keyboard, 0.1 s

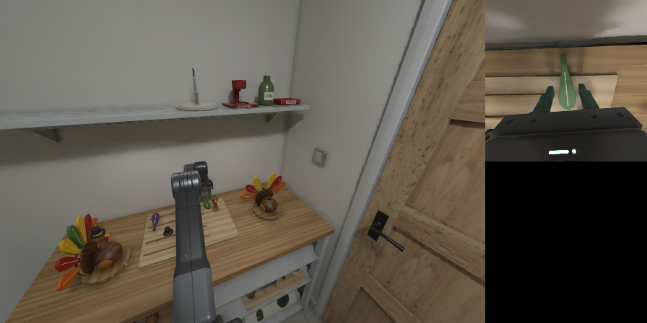R -243 664 853, 0 100 0, 90 0 44, 49. Base. Camera 1569, 0 42 91, 100 0 0

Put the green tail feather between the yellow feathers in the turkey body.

> f7 w1
